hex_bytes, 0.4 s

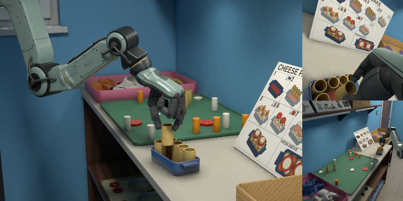R 37 374 1307, -2 100 1, 95 3 -32, 15, tips 20 32 149, 20 79 150, 8 54 76, -13 51 67. Base. Camera 501, 0 23 97, 100 2 0

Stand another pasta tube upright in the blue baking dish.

7F67F58777F781D82CFF6800800800800800800800800800800800800800800800
